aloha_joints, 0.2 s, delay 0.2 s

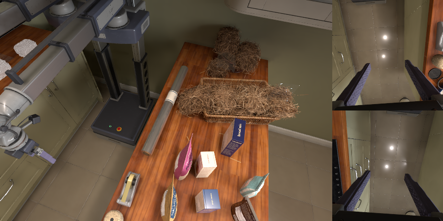R joints 0 153 189 0 -90 0, 794 -171 267, 0 0 -100, 0 100 0, 80. L joints 4 159 191 0 -90 -3, 799 227 267, 0 0 -100, -3 100 0, 80. Torso joints 926. Camera 876 723 917, -55 -16 -82, -32 95 3
[0.077, 0.159, 0.191, 0.001, -1.574, -0.046, 1.00, 0.001, 0.153, 0.189, 0.000, -1.572, 0.000, 1.00, 0.926]

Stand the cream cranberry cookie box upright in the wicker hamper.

[0.254, 0.169, 0.199, -0.001, -1.568, -0.150, 1.00, 0.000, 0.153, 0.189, 0.000, -1.572, 0.000, 1.00, 0.926]
